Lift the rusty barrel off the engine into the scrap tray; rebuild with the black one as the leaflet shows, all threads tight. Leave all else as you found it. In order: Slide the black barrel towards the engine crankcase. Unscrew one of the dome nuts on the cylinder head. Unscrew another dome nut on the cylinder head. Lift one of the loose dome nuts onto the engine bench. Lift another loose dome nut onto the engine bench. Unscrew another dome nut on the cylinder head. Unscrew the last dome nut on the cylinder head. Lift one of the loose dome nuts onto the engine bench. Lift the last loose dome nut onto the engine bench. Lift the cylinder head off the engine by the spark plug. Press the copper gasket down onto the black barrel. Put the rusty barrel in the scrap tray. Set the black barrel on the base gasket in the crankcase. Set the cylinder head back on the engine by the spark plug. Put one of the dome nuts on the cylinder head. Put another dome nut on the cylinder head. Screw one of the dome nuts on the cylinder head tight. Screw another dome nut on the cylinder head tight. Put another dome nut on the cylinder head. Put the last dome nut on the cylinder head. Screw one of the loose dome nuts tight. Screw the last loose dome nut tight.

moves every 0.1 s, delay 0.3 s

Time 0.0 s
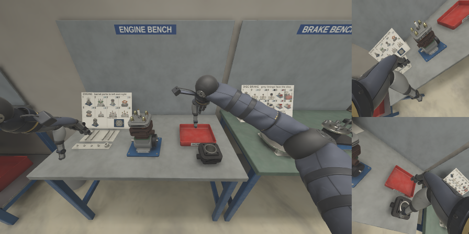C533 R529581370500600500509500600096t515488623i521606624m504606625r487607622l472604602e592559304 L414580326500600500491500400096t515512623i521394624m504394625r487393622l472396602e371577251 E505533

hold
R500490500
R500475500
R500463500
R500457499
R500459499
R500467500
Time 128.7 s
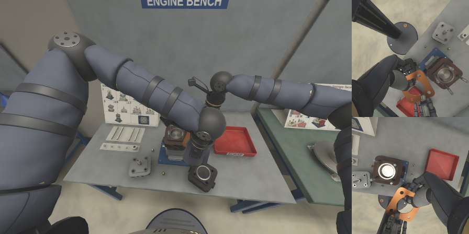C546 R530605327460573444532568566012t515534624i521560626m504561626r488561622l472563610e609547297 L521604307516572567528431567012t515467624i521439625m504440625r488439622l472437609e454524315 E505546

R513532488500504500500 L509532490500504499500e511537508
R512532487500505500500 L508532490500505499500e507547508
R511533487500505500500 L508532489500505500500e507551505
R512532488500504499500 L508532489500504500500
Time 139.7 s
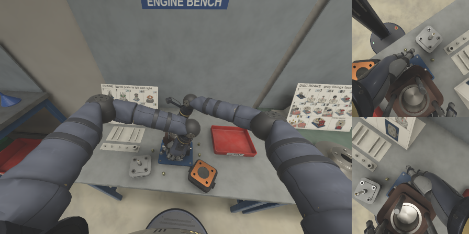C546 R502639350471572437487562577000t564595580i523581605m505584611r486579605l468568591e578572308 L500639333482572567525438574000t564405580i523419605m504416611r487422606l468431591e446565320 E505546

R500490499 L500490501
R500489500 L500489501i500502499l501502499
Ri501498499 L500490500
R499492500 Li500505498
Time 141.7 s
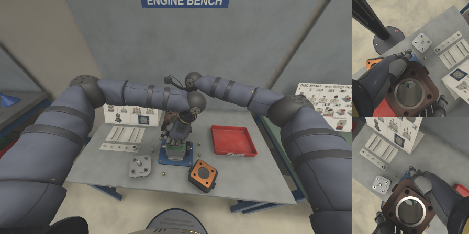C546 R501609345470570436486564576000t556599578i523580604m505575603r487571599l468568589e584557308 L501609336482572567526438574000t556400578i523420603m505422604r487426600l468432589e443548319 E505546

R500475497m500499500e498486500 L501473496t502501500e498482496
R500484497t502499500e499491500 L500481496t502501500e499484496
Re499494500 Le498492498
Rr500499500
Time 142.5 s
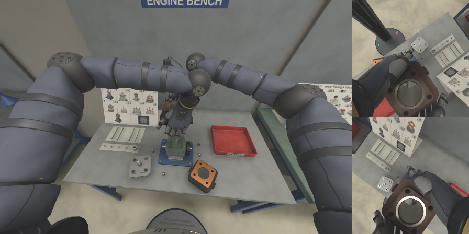C546 R502593346470570436486564576000t562597579i523580603m505575603r487571598l468568589e584549307 L501593336482571567526437573000t561403579i523420603m505422604r487426600l468432589e443534317 E505546

B500500488
B500500484
B500500482
B500500481
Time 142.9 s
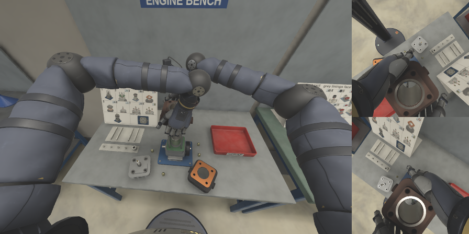C546 R502593346470570436486564576000t563597579i523580603m505575603r487571598l468568589e584549307 L501593336481571567526437573000t562404579i522420603m505422604r487426600l468432589e443534317 E505546

B500500482
B500500484
B500500488
B500500492
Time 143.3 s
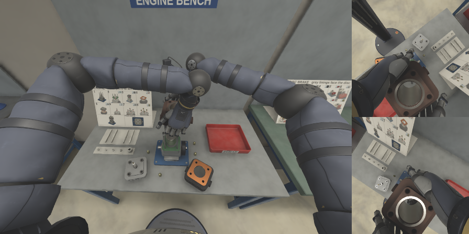C546 R501593346470570436486564576000t563597579i523580603m505575603r487571598l468568589e584549307 L501593336481571567526437573000t562404579i522420603m505422604r487426600l468432589e443534317 E505546

hold
B501500498
B502500497
B504500494
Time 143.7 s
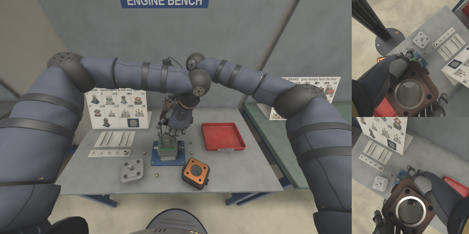C546 R501593346470570436486564576000t563597579i523580603m505575603r487571598l468568589e584549307 L501593336481571567526437573000t562404579i522420603m505422604r487426600l468432589e443534317 E505546

B506500491
B507500489
B508500487
B510500485
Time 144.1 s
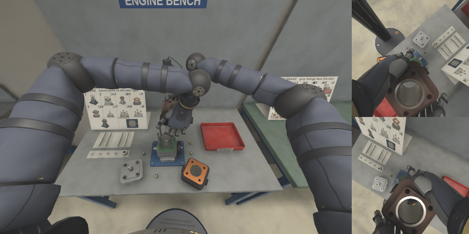C546 R502593346470570436486564576000t563597579i523580603m505575603r487571598l468568589e584549308 L501593336481571568526437573000t562404579i522420603m505422604r487426600l468432589e443534317 E505546

B511500483
B512500481
B512500479
R502494497 B513500478
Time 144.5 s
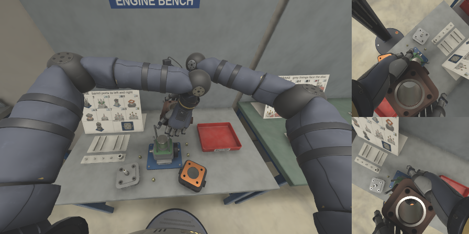C546 R502593346470570436486564576000t563597579i523580603m505575603r487571598l468568589e584549308 L501593336481571567526437573000t562404579i522420603m505422604r487426600l468432589e443534317 E505546

B514500478
Rl501497498 B515500478
B515500477
B514500476
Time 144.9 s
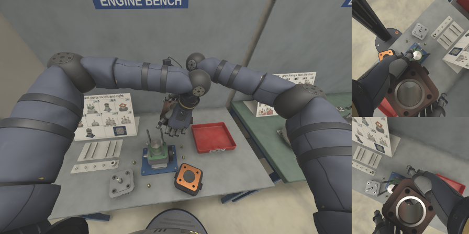C546 R502593346470570436486564576000t563597579i523580603m505575603r487571598l468568589e584549307 L501593336481571567526437573000t562404579i522420603m505422604r487426600l468432589e443534317 E505546

B514500477
B514500478
L501492495 B514500478
B513500479
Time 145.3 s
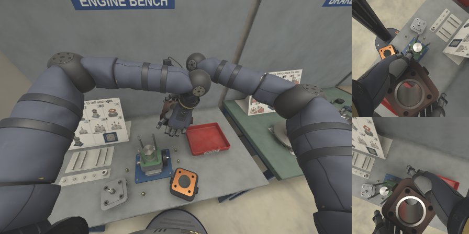C546 R502593346470570436486564576000t563597579i523580603m505575603r487571598l468568589e584549307 L501594336481572567526437574000t562404579i522420603m505422604r487426600l468432589e443534316 E505546

B512500481
R499493496 B511500483
B510500485
B508500487
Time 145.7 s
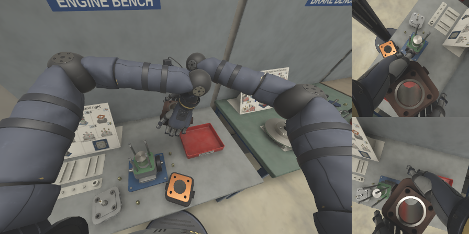C546 R502593346470570436486564576000t563597579i523580603m505575603r487571598l468568589e584549307 L501593336481571567526437573000t562404579i522420603m505422604r487425600l468432589e443534317 E505546

B507500489
B506500491
L500493495 B504500494
B502500497
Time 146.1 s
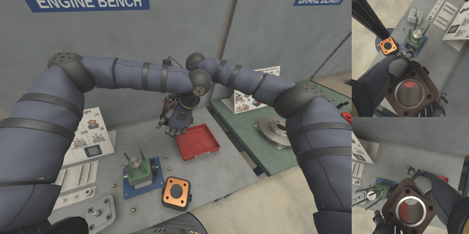C546 R502593346470570436486564576000t563597579i523580603m505575603r487572598l468568589e584549307 L501593336481571567526438574000t562404579i522420603m505422604r487426600l468432589e443534317 E505546

hold
hold
hold
hold
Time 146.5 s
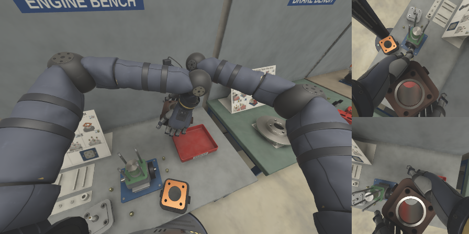C546 R502593346470570436486564576000t563597579i523580603m505575603r487572598l468568589e584549307 L501594336481571567526437574000t562404579i522420603m505422604r487426600l468432589e443534316 E505546

hold
R506506499500503500500r500499500 L504506499500503500500
R512514502500506500500t501499500i500497498m500501502r500501502l500497499 L509514503501506500500t501500500i500503499m500500502r500501502l501502499
R519522506502510498500i500499500m500504505r500504506l500499501 L514520508499510499500i501501501m500497504r500498504l501501501
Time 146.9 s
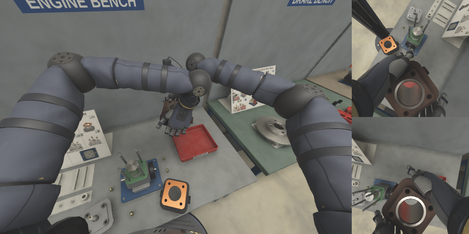C546 R502593346470570436486564576000t563597579i523580603m505575603r487572598l468568589e584549307 L501593336481571568526437573000t562404579i522420603m505422604r487426600l468432589e443534317 E505546

R523524509503513498500t502499500i500500501m500507507r500504505l500500501 L518522512499512498500t502501501i501500501m500497504r500497505l501500501
R525528508502514498500i500499501m500507507r500504504 L519526512499513498500m500496505
R524528508502514497500i501496499m500506506r500504505l501496499 L519526512499513498500i500504499m500496505r499499504l501504498
R524528508502514497500i501494498m500504504l502494498e515507494 L519526511498513499500i500506498m499497505l501506498e514516502
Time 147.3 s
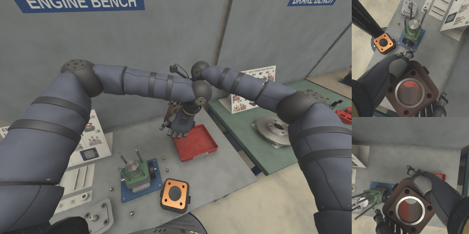C546 R507602349463569438495565576000t563596579i523583605m505578605r487575601l467571592e588553306 L505603340489570570535437569000t563404579i523417606m505420606r487423602l468429592e446538318 E505546

R524528508502514497500i501493498r500502504l502493497 L518526511498513499500i500508497r499501503l501507497e515515501
R524528508502514497500i501492497m501500500l502492497 L519525512499513498500i501509496r500502502l501508497e511514500
R524527507502514497500i500491497m500498498r500499501l501491496 L519525512499513498500i501509496m500501500r500503501l502508496
R522526506502514497500i500490496r500498500l501491496 L517523512498513499500i501510495l502508496
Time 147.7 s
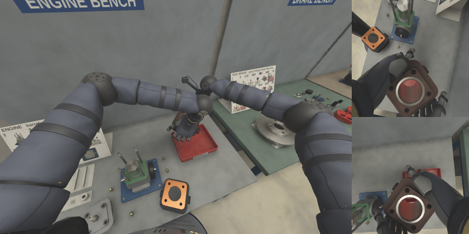C546 R518617355452570447511565575000t565596579i523585607m505586613r487581607l468573593e595559303 L514618347504570571548436560000t565405580i522414607m505414612r486419606l467427593e452547319 E505546

R518523504502513497500m500498499r500497499l501491496 L515520511499513499500m500502499r501504500
R513522502502511497500i500491497r500497499l502491496 L512519508499510499500i501509495m500502499r501504500l501508496
R509522500502508497500i500491497m500499500r500497499e501507497 L509519505499506499500i500509496m500502498r501504500
R505523498r500497499e497508499 L506520503499503499500i500509496r500504500
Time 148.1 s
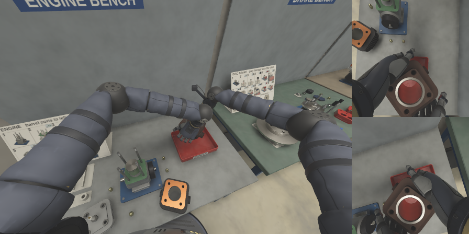C546 R527631360443570458527565571000t565596579i523583605m505585611r487581607l468571592e599565300 L522631353518570569559436550000t565405580i523417606m504414613r486419607l468430592e458554319 E505546

R502525496501501498500r500497499l501493497e494509501 L505521502m501501499r500504500e508521497
R498524495l501493497 L503520500r500504500e505526496
R497519495 L502515499e501525495
R496508494r500497500 L501505498r500505500
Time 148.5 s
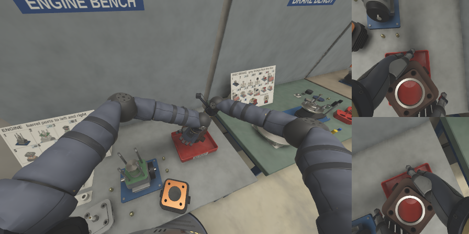C546 R532644363440571463533564569000t565596579i523581604m505584611r487579606l469568591e600571299 L526645356525570567563436544000t565405580i523419605m504416611r487421606l468432590e462563318 E505546

R495498493
L501490498
R496494493 Lm499500500l502505498
Rr500497500
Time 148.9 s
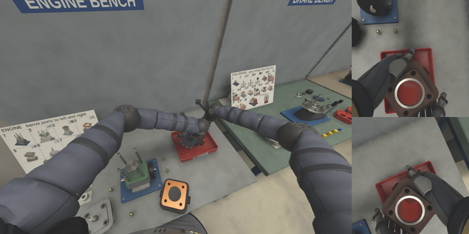C546 R533653363439571463533564569000t565596579i523580604m505584611r487579606l469568591e597576299 L526654356525570567563436544000t565405580i523419605m505416611r487421606l468432590e463573316 E505546

Rl500495498
R497501495 L502496500499499500500r500505500e504505499
R497510495500500498500i501493498 L503505500r500506500l501505499e507515496
R498518495499499499500r500497499l501495498 L504513500498498501500e509522492
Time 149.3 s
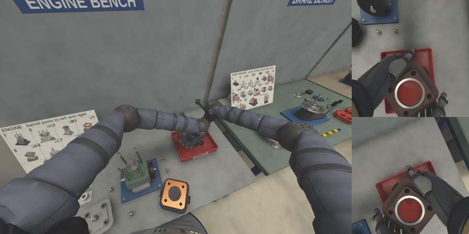C546 R533653363440571464533564569000t565596579i523580604m505584611r487579606l469568591e597576299 L526654356525570566563436544000t565405580i523420605m505416611r487421606l469432590e463573316 E505546

R498521496 L505516501l500505499e511524490
R498518495500500499500 L504514501498498500500e510520491
R496512494l501495498 L503508500l500504498e507513493
R495508494r500496500 L502503499r501506500e505510494
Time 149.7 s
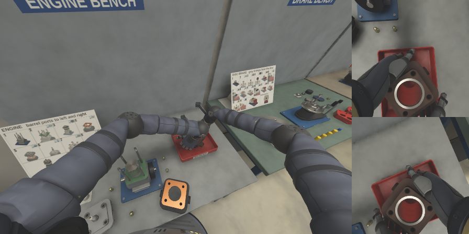C546 R533660363439570462532565569000t565596579i524580604m505584611r487579606l468568591e595579299 L527660357524571566563437545000t565405580i523420605m504416611r487421606l469432591e464579314 E505546

R495508493i499494499l501496498 L502503498e504510494
R495509493r500497501 L502505499
Ri499497500 Li500503498
Rr500498501l500499500 Li500501500l500499500
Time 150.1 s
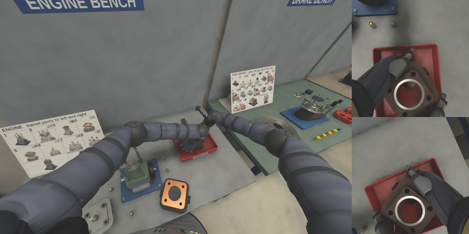C546 R534666365439570463532565569000t565596579i524578604m505584611r487578604l468566590e592584300 L527667358523572566563438546000t565405580i523422604m504416611r487422605l468434590e467588311 E505546

Ri499499501r500499502l500501500 Li500499501r499503501l500498501
Ri500500501l500502501 Li500498501r499502502l500497501
R497508493500500499500r501500502l500502501 L502502498500501501500i500498501l500497501
R498511494501502499500i500501501l500502501 L501504496499503503500i499498501
